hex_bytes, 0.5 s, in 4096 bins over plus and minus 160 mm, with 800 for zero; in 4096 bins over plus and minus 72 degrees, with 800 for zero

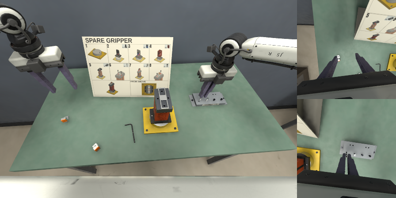R 269 478 370, 0 100 1, 100 0 7, 8. L -352 389 338, 0 100 1, 97 0 25, 74. Base. Head 0 54. Camera 1359, 0 81 58, 100 0 0

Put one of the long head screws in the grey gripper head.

78C6C46C9800800800FFF8008008008008008006CA800800800800800
